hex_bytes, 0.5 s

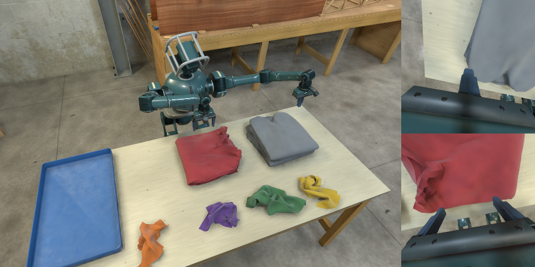R 19 989 1067, 0 100 0, -95 0 -32, 110. L 624 939 1220, 5 100 1, -95 5 -32, 0. Base. Camera 1938, 0 70 71, 100 0 0

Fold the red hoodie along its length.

80F81688B80080080000C6E764F9FE8037EF7FFFFF800800800
